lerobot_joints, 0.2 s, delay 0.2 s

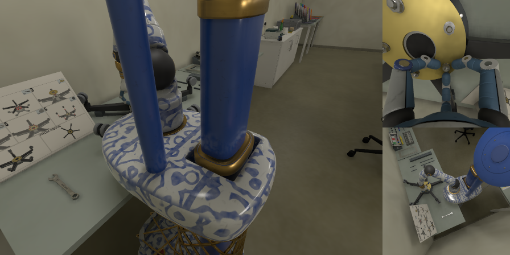R joints 32 39 9 116 -13 26 -95, 434 -169 851, 0 0 -100, 14 99 0, 24, tips 0 -20 132, 17 10 132, -17 10 132. Torso joints 576. Base. Camera -326 361 1296, 49 -66 -56, -81 -58 -3
{"j1.pos": 31.5, "j2.pos": 38.5, "j3.pos": 8.7, "j4.pos": 116.1, "j5.pos": -12.7, "j6.pos": 26.1, "j7.pos": -95.1, "grip.pos": 17, "thumb_x.pos": 0.0, "thumb_y.pos": -20.5, "thumb_z.pos": 132.3, "index_x.pos": 17.4, "index_y.pos": 10.0, "index_z.pos": 132.2, "middle_x.pos": -17.4, "middle_y.pos": 10.0, "middle_z.pos": 132.3, "t1.pos": 576.0, "forward.pos": 0.0, "left.pos": 0.0, "turn_left.pos": 0.0}

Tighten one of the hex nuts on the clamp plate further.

{"j1.pos": 31.5, "j2.pos": 38.6, "j3.pos": 8.7, "j4.pos": 116.1, "j5.pos": -12.8, "j6.pos": 26.1, "j7.pos": -95.2, "grip.pos": 10, "thumb_x.pos": 0.0, "thumb_y.pos": -14.5, "thumb_z.pos": 132.3, "index_x.pos": 13.4, "index_y.pos": 8.0, "index_z.pos": 132.2, "middle_x.pos": -13.5, "middle_y.pos": 8.0, "middle_z.pos": 132.3, "t1.pos": 576.0, "forward.pos": 0.0, "left.pos": 0.0, "turn_left.pos": 0.0}
